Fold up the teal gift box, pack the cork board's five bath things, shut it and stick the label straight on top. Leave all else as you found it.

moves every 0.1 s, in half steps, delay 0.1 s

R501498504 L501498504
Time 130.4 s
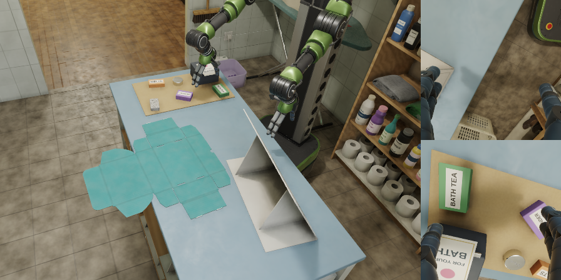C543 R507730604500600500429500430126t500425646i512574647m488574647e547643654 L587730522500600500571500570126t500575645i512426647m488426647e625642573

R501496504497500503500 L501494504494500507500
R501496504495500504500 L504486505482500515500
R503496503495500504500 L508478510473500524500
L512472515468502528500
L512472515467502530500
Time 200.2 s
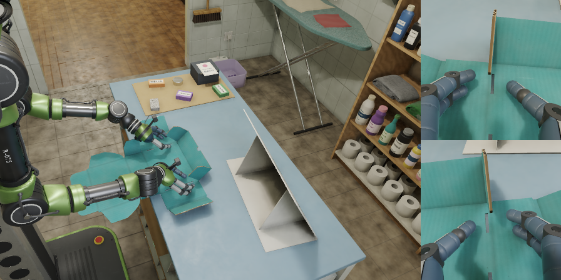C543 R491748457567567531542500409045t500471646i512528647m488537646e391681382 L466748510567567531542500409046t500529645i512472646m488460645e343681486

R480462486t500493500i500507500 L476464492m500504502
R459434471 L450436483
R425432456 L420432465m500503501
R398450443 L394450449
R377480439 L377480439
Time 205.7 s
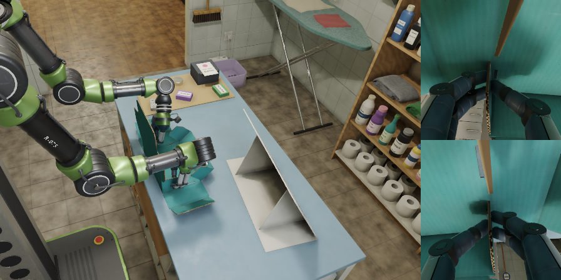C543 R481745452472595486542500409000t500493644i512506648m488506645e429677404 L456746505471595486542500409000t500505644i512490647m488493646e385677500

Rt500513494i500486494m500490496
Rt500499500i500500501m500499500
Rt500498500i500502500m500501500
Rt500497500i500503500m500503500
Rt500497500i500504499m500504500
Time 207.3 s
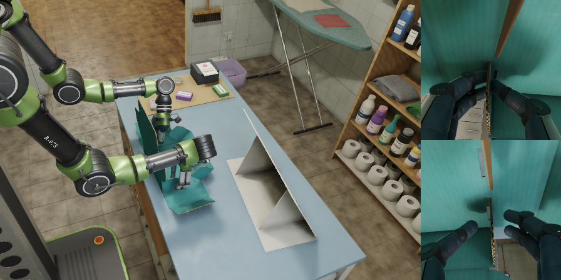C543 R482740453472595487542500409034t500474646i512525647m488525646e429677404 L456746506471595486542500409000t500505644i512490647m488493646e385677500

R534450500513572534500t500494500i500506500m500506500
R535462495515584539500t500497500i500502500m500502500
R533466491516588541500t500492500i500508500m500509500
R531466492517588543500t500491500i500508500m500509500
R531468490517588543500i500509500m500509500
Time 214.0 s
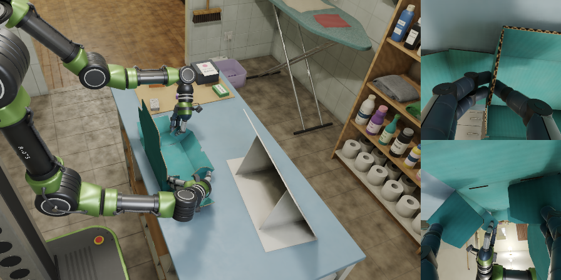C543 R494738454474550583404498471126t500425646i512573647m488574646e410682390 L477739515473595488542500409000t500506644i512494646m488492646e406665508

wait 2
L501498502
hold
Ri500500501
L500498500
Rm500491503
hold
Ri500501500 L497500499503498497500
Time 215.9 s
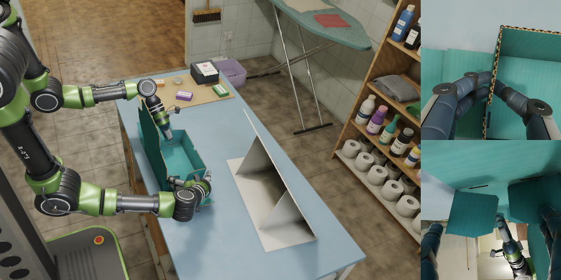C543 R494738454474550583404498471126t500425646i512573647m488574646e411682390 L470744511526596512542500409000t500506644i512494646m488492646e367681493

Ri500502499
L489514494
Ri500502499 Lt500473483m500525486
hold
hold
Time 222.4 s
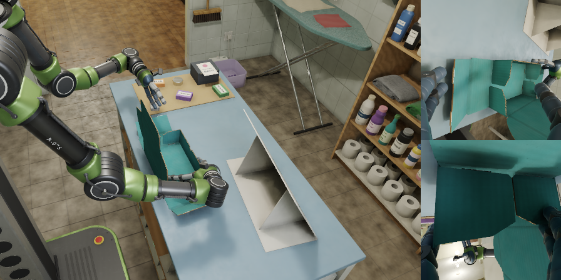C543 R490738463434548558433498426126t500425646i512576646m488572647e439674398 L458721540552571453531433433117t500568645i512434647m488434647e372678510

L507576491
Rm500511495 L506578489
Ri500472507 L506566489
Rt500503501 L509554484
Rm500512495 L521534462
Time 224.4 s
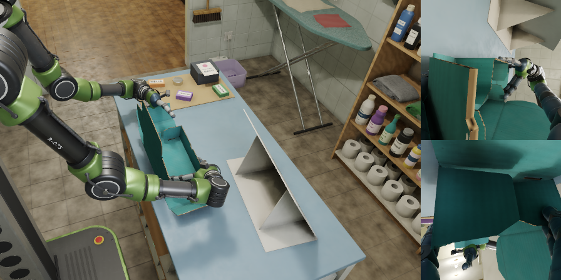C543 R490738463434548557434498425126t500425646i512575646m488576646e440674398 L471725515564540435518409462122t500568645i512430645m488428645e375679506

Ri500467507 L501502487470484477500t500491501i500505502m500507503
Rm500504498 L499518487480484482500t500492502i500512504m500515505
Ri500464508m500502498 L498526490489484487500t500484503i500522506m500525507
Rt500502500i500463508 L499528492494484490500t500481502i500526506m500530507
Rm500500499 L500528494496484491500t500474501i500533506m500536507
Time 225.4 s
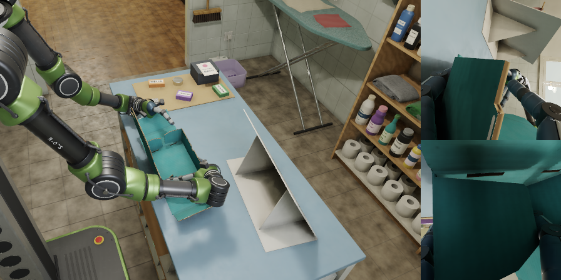C543 R490738463434548557434498425123t500427646i512542653m488591637e440674398 L471732515578523441512403478063t500530648i512452650m488447650e378677509

Rt500499500i500515499m500474513 L504498488516506507500t500477487i500533490m500538490
Ri500526496m500467516 L509494479534516521500t500480489i500530490m500535490
Ri500528494m500483507 L514494475549522532500t500521507i500496501m500498501
Rt500499500i500521494m500499500 L514494475556524538500i500489503m500491503
Ri500513495m500507497 L511498479555524543500i500485503m500487504
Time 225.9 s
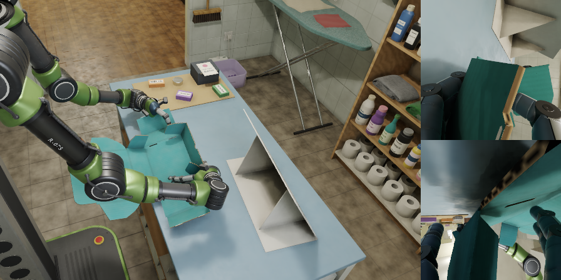C543 R490739462435548559433502426122t500426646i512564650m488565650e439674398 L472732512569543442520412458021t500514641i512477645m488476645e374679505

Rt500499499m500508497 L510500481554522545500i500491501m500493501
Ri500503499 L509504484554514543500i500498500
L509506484556506538500t500501500i500502500m500500499
L509508484558502533500t500498499i500502499m500501499
L507508484559500531500t500494499i500505499m500506499
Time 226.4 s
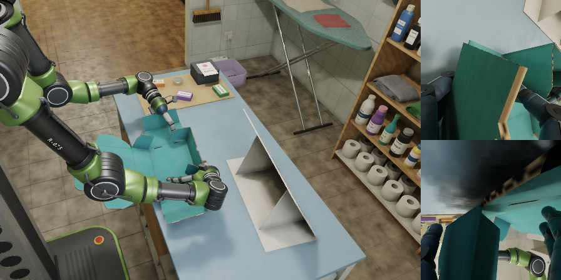C543 R490740463435548559433502426126t500425645i512574646m488573647e439674398 L474734509545580460535444425049t500532646i512467647m488463647e371680500

L505510485561500530500t500489497i500507498m500510498
L506512487560500528500t500488497i500509498m500513498
L505514490558500527500t500494498i500505499m500508499
L503514490553500525500t500497500i500504500m500506500
L503512490543498522500t500503501i500500501m500502500
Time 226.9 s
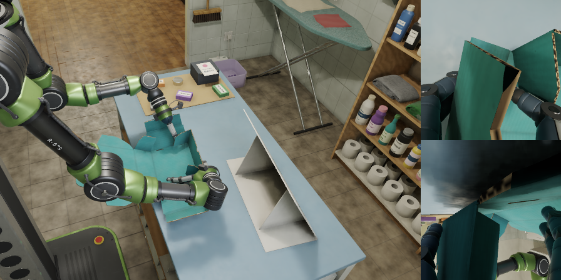C543 R490740462435548559433502425126t500425645i512574647m488573647e439674398 L474737507527596498541487410029t500520643i512475645m488472645e370681495

Rt500501501 L503508492532498515500t500509502i500495501m500498500
R494498502500494500500 L502504495519498510500t500514502i500491501m500494501
R493498505500490500500 L501502497511500506500t500506502i500499501m500501501
L500502500511500506500t500500501i500501501m500501501
Rt500502501 L497506503516500509500t500488498i500510499m500509499
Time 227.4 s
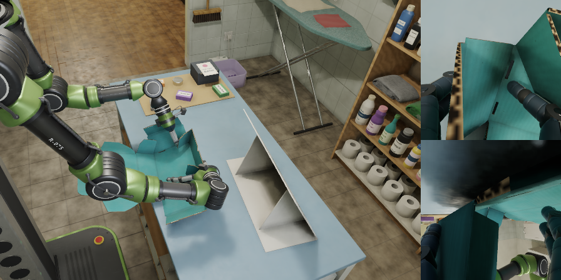C543 R489739463434548558435502424126t500424645i512574647m488573647e440674398 L475739506519597517542507410044t500530645i512470647m488468647e372681493

L494506507516500507500t500478493i500517496m500517496
Rt500503501 L493506509511500502500t500470487i500524492m500525492
L490506513500500496500t500476488i500520492m500523492
Rt500504501 L491506514492500490500t500482491i500519493m500521493
L488506520483500485500i500514496m500515496
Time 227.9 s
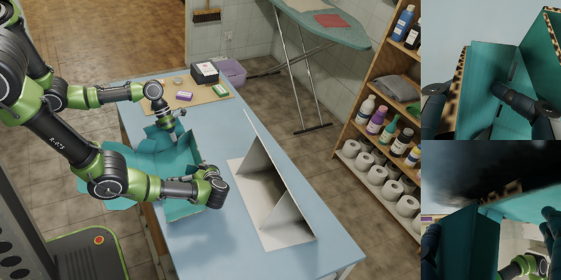C543 R489739463433548557436502423126t500424645i512574647m488573647e441673399 L474740508518596523541514410003t500507638i512489642m488485642e372680493

L488508520481500484500t500485494i500514495m500515495
L491506516486498486500t500484493m500515495
Lt500483492i500514493m500516494
Rt500504502 Lt500483492i500514494
L498506505
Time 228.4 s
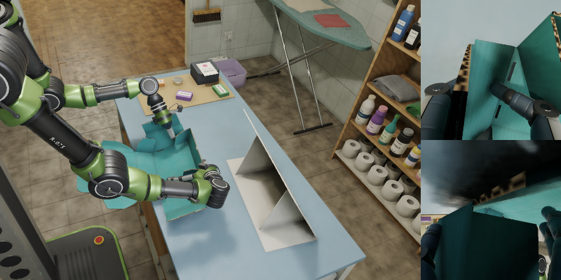C543 R489739463433548556437502423126t500425645i512574647m488573647e441673399 L473740510525596512541501409001t500507639i512490643m488488643e369681493

hold
hold
hold
hold
R499470503
R505440502
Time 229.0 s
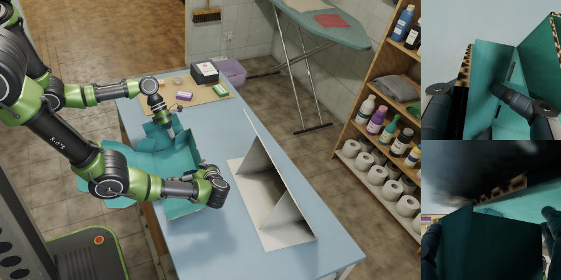C543 R489739463433548556437502423126t500425645i512574647m488573647e441673399 L473740510525596512541500409000t500507639i512491643m488488643e369681493

R515406494t500504502
R522392480500496496500t500504502 L497506503502496499500t500482491i500517492m500517493
R518404463499486475500 L491506506498494505500
R507428452496472450500t500501500i500496500m500496500 L486510508496490512500
R491450445493464432500t500499500i500495500m500495500 L481514512494486517500
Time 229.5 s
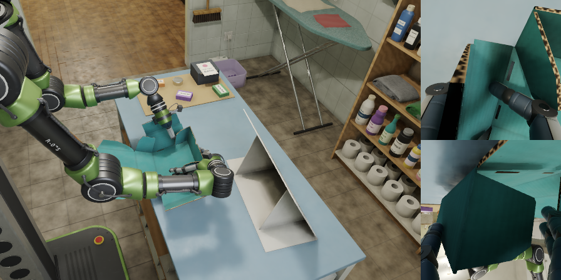C543 R492723461434551555438504421126t500426646i512574647m488573647e437675397 L473740510525596512542500409000t500506640i512490644m488488644e369681494

R478462444492460424500t500498499i500492500m500492500 L477516513495484519500t500482490i500518491m500517492
R462474446491458422500i500489500m500489500 L475514514495486519500t500482490i500520491
R450486449491458422500i500489500m500489500 L474514515495486519500
R439498453491458422500i500489500m500489500 L474516517495486519500
R434504457492458424500i500489500m500489500 L476514516495486519500
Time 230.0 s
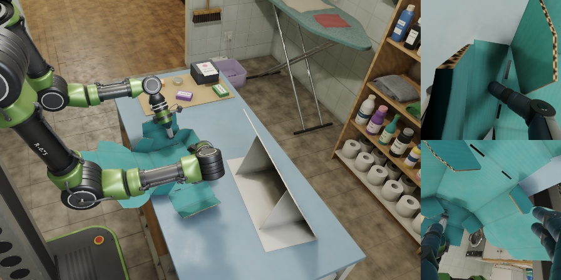C543 R488717449458584535470523407118t500425646i512561647m488561647e422680394 L468743513511599509550503413000t500505640i512490644m488489644e372681495

R430510463492458424500i500489500m500489500 L483512511497490514500
R429512466489458423500i500489500m500489500
R427516468491458422500i500489500m500489500 Lt500481489i500520489m500518492
R427520468491458422500i500489500m500489500
R426522475491460422500i500488500m500488500
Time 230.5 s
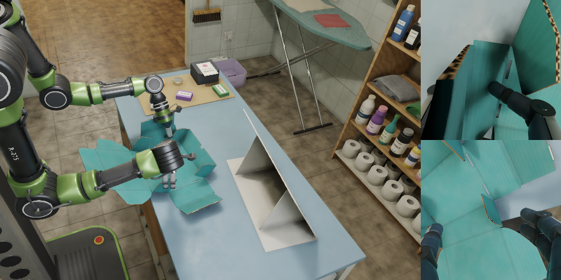C543 R475719441502598521512520403103t500425646i512545647m488545647e395682387 L466745515502600507555505417000t500505640i512490645m488489644e374680496

R430524485491462426500t500505501i500498499m500499499
R441526508493470443500t500518504i500492499m500492499
R458526529495480461500t500506500i500496500m500496500
R476520531t500508498
Rt500504497
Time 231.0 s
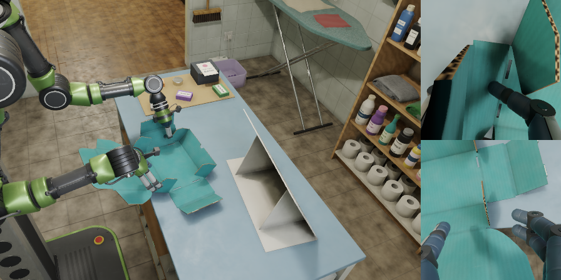C543 R463724440542589520541501409080t500437648i512534646m488534646e371676373 L465745515502600507555505417000t500505640i512490645m488489644e374680496

R497504508501498497500t500508498
Rt500511500
Rt500512500
Rt500512500
Rt500511500
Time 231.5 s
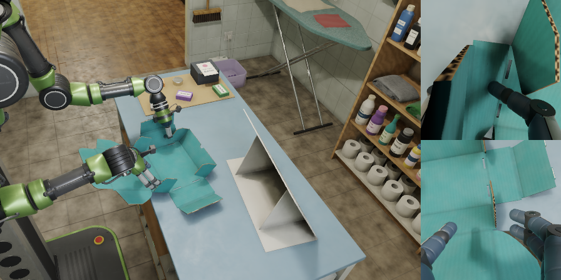C543 R462725443545587520543499410068t500447646i512533647m488533647e371675370 L465745515502600507555505417000t500504640i512490645m488489644e374680496

Rt500512500
Rt500512500
Rt500511498i500491498m500491498
Rt500501500i500498500m500498500
R526516505499494503500t500505500i500496500m500496500
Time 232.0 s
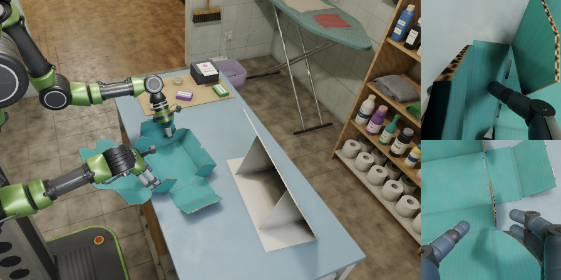C543 R462725443545587521543499410050t500464645i512532647m488531647e371675370 L465745515502600507555505417000t500504640i512490645m488489644e374680496

R562540515498488507500t500506501i500498501m500498501
R579560521498486507500t500510500i500496500m500495500
R569568522t500505500i500495500m500495500
R540554514t500505500i500495500m500495500
R516532509t500505500i500495500m500495500 Lt500482490i500521488
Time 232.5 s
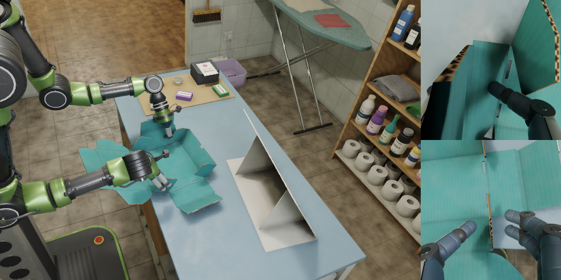C543 R474735446540589523549500413035t500473645i512525647m488524647e383680380 L465745515502600507555505417000t500504640i512490645m488489644e374680496

Ri500495500m500495500
Rt500505500i500495500m500495500
Rt500505500i500495500m500495500
Rt500505500i500495500m500495500
Rt500505500i500495500m500495500
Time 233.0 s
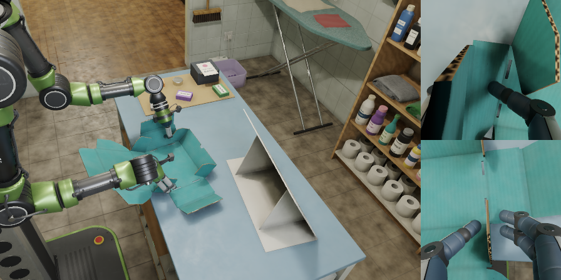C543 R475738446540589523549500413022t500479645i512519647m488518647e384680380 L465745515502600507555505417000t500504640i512490645m488489644e374680496

Rt500505500i500495500m500495500
Rt500505500i500495500m500495500
Rt500505500i500495500m500495500
Rt500505500i500495500m500495500
Rt500505500i500495500m500495500
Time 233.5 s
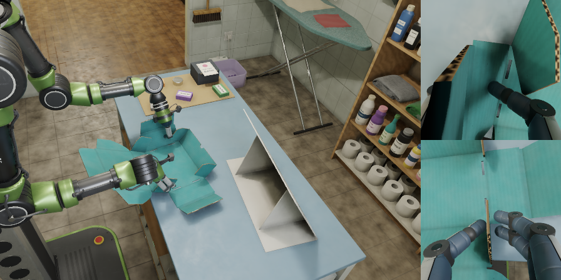C543 R475738446540589523549500413008t500487645i512512647m488511647e384680380 L465745515502600507555505417000t500504640i512490645m488489644e374680496

Rt500505500i500495500m500495500
Rt500505500i500495500m500495500 Lt500484492i500520490m500516493
Rt500510495i500491496m500492496 Lt500492497i500509496m500507497
Rt500521487i500483490m500484491 Lt500501500i500499500m500499500
Rt500529479i500476485m500477486 Lt500502500i500498500m500498500
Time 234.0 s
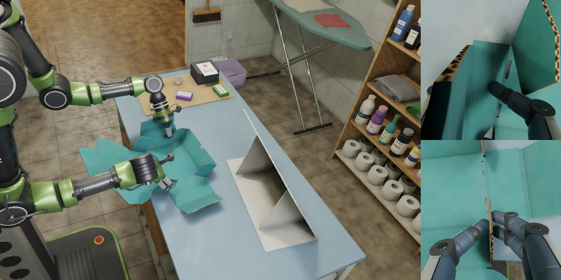C543 R475738446540589523549500413000t500491646i512508647m488506647e384680380 L465745515502600507555505417000t500505640i512490645m488489645e374680496

Rt500528481m500478487 Lt500503500i500498500m500498500
Rt500528482i500476487m500478487 Lt500504501i500497500m500497500
Lt500515503i500489500m500489500
Lt500528505i500481501m500478501
R497498499 Lt500529504m500476500
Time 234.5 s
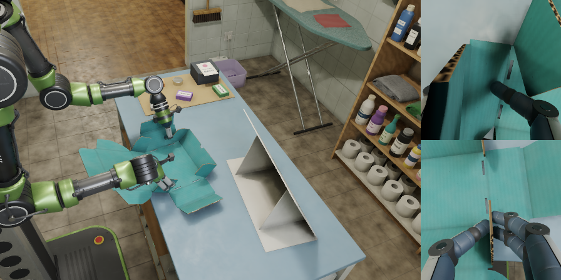C543 R475738447540589523549500413000t500493644i512507646m488506646e384680380 L465746515501600507555505417008t500510641i512485645m488484645e374680496

Lt500517503i500488501m500479500
Lt500505501m500486500
Lt500500501m500490500
L498498501t500503500i500495500m500500501
L492478512486506492500t500505500i500494500
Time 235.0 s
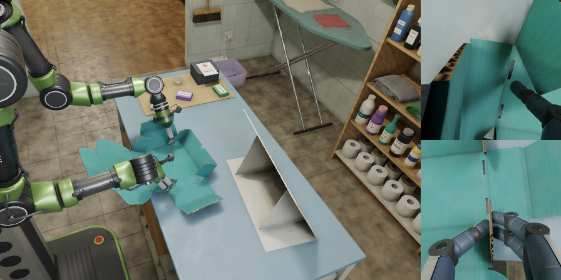C543 R475738446540589523549500413000t500493644i512507646m488506646e384680380 L465746515501600507555505417055t500534645i512468646m488457646e374680496

L482448531468512485500m500505501
L470418544466514473500t500502500m500504500
L461402548481508467500m500503500
L454398537507502463500
L454398525528496463500t500498500i500502500
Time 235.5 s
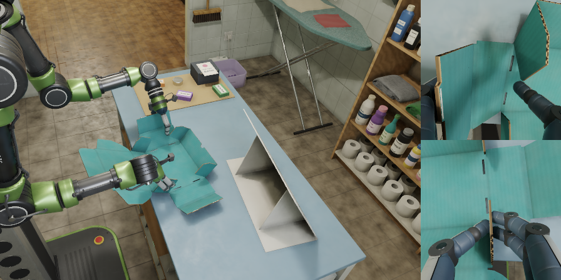C543 R475738447540589523549500413000t500493644i512507646m488505646e384680380 L462735521513599491549486414060t500539645i512462646m488461646e371680498

L452416493535494469500t500497500m500502500
L447442458531496479500t500499500i500501500m500501500
L444472428523498487500t500497500i500502500m500503500
L442490413518498491500t500487498i500510499m500510499
L446506407516498492500t500497500i500504500m500505500
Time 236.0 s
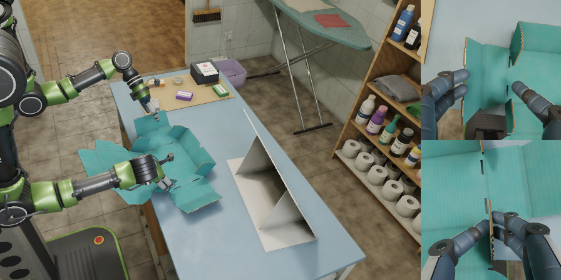C543 R475738446540589523549500413000t500493644i512507646m488505646e384680380 L453720519533594509548492413057t500537645i512463646m488462646e351682487

L452518405514498492500t500493499i500506499m500506499
L456528403514500492500t500502501i500501501m500501501
L459534406513500490500
L468528429512500491500
L480518459
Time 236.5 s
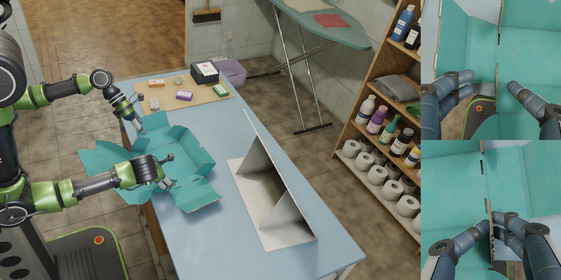C543 R475738446540589523549500413000t500493644i512507646m488505646e384680380 L443723500538590520549499413044t500530645i512470647m488469647e329678483

hold
Rt500527483i500476486m500477487
hold
hold
hold
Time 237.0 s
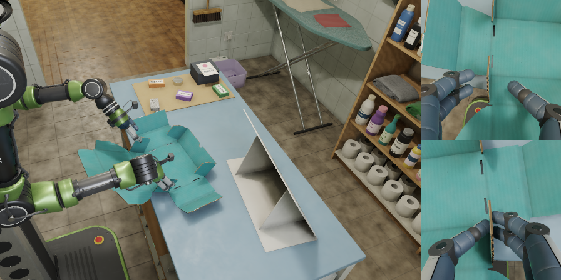C543 R475738446540589523549500413000t500493644i512507646m488505646e384680380 L440725495540589523549500413045t500531645i512470647m488469647e324677484

hold
hold
R499498498
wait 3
L508526499500498500500t500499500i500501500m500501500
L518552502500494500500t500493499i500506499m500506499
L526572507t500497500i500504500m500504500
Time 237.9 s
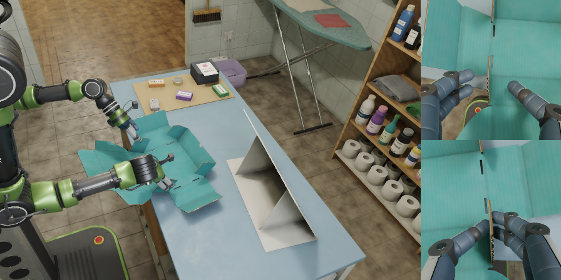C543 R475738446540589523549500413000t500493644i512507646m488505646e384680380 L440726495540589523549500413044t500531645i512470647m488469647e324677484

L527568513t500495500i500506500m500506500
L520546512t500496500i500505500m500505500
L509524507i500505500m500505500
Lt500496500i500505500m500505500
Lt500496500i500505500m500505500
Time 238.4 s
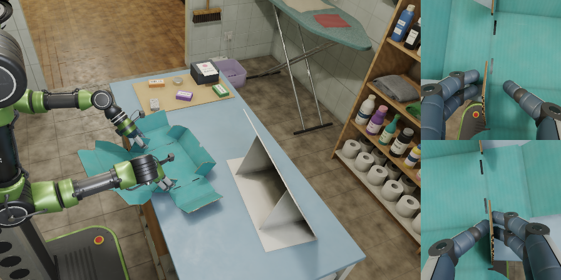C543 R475738446540589523549500413000t500493644i512507646m488505646e384680380 L445738497540589524551500414030t500524645i512477647m488476647e329678485

Lt500496500i500505500m500505500
Lt500496500i500505500m500505500
Lt500496500i500505500m500505500
Lt500496500i500505500m500505500
Lt500496500i500506500m500505500
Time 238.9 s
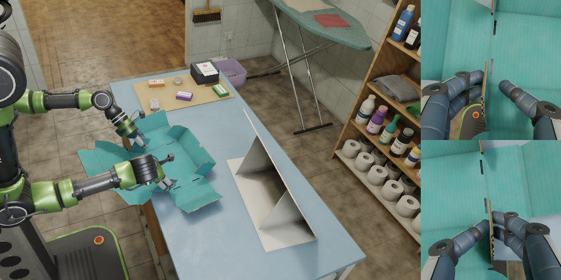C543 R475738446540589523549500413000t500493644i512507646m488505646e384680380 L445738497540589524551500414018t500519645i512484647m488483647e329678485

Lt500496500i500506500m500505500
Lt500496501i500506500m500505500
Lt500496501i500506500m500505500
Lt500495500i500506500m500505500
Lt500494500m500506500
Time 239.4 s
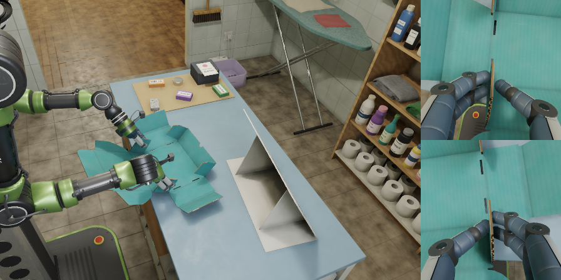C543 R475738446540589523549500413000t500493644i512507646m488505646e384680380 L445738497540589524551500414005t500513646i512491647m488490647e329678485

Lt500494500
Lt500490495i500508496m500507496
Lt500479488i500518491m500516491
Lt500471479i500526484m500525485
Rt500526484i500475486 Lm500524486
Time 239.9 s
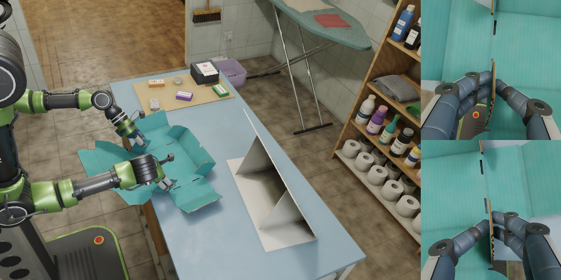C543 R475738446540589523549500413000t500493644i512507646m488505646e384680380 L445738497540589524551500414000t500509645i512494647m488493647e329678485

R497500499 L500498500t500472481m500524486
R489498500500506500500 L502500506500506500500t500472482i500525485m500524487
R483498500500512500500 L505500513500512500500
R477498502500516500500 L507500519500516500500
R481498505498516505500 L512500519498518505500
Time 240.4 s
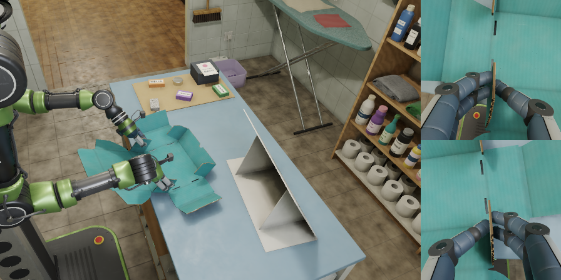C543 R474738446541589521546500411000t500493644i512507646m488505646e383680379 L446738497540589523549500413000t500508644i512495646m488494646e330679485

R501502519486508529500 L529500514483514528500
R525508531473500558500 L549502509471508557500
R546512536462496579500 L560508511460502580500
R555516530459498587500 L561514519459500587500
R554522522460498584500i500478487m500475486 L553520525460498584500
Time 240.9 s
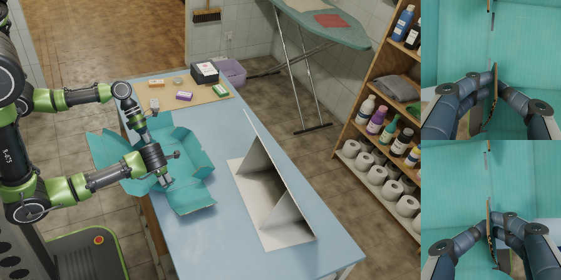C543 R474739450519598509542500409000t500493644i512505645m488507646e397682386 L451739500519598509541500409000t500508644i512496646m488493646e351682488

R546526514465500574500 L543522526465498574500i500524487m500526486
R534524506475500551500 L530520521475498551500
R524520501 L517520517
R516520498 L509520512
R514520497 L506520510
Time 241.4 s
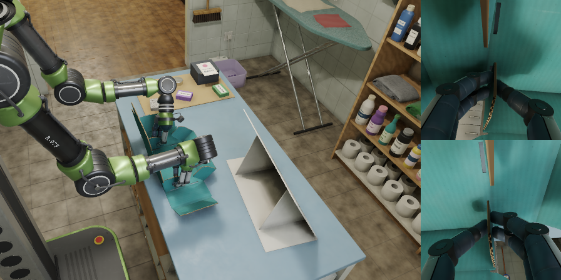C543 R483743453472595487542500409000t500492644i512506646m488506645e430677404 L459744504472595487542500409000t500508644i512495647m488494646e386676500

R510518498 L505516507i500525485m500524487
Ri500476486m500477488
R504510499
L500506500
Lt500472483i500526484m500523488
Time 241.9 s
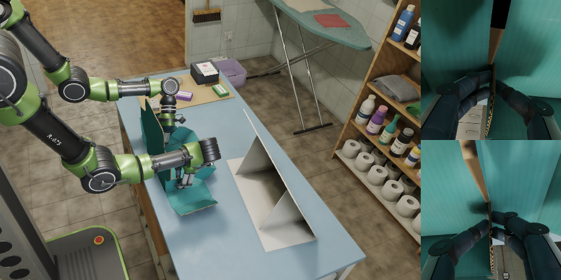C543 R484745452471595486542500409000t500493644i512507646m488505645e433675405 L460746505471595487542500409000t500508644i512495647m488494645e390675501

hold
Rt500514493i500487493m500488495
Rt500500501i500499500m500499500
Rt500499500i500501500m500501500
Rt500498500i500503500m500503500
Rt500497499i500504500m500504500
Rt500492500i500510500m500509501 Li500527483
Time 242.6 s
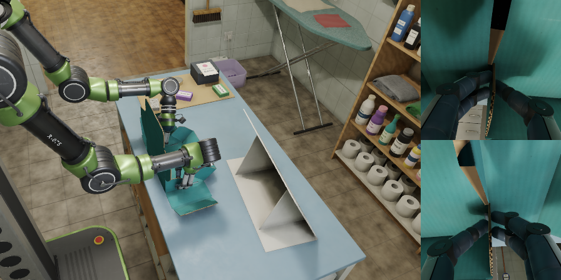C543 R485746452472595487542500409001t500490645i512508646m488507645e433675405 L460746505471595487542500409000t500508644i512495647m488494645e390675501

Rt500482500i500516500m500516501
Rt500485501m500515501
Rt500491500
Rt500498500
hold
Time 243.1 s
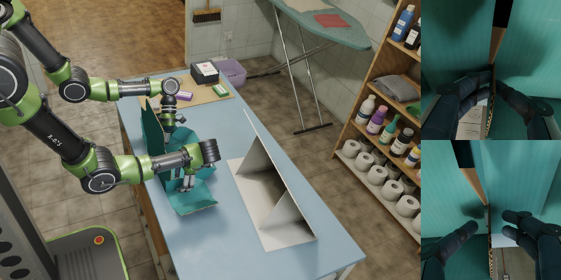C543 R485746452472595487542500409033t500474645i512524646m488523646e433676405 L461746506471595487542500409000t500508644i512495647m488494645e390675501

Rm500501500
R506476504
R519432510
R532410511503516507500 Lt500473483i500528482m500522489
R537420507508542520500
R535446497513568534500t500494500i500506500m500506500
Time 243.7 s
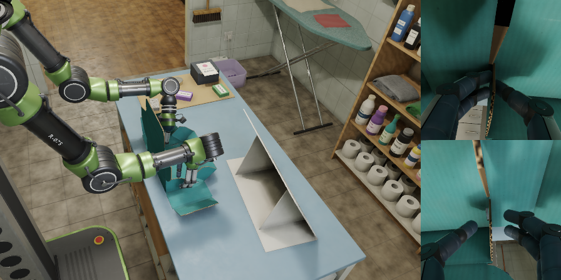C543 R487738453471595488541501409034t500474645i512525646m488525646e434675405 L461746506471595487542500409000t500508644i512495647m488494645e389675501

R536462492515582539500
R532468489516588541500t500492500i500508500m500509500
R533468491516590541500t500488500i500512500m500513500
R529470493516590541500t500493500i500507500m500508500
R529472493518590540500t500487500i500513500m500513500
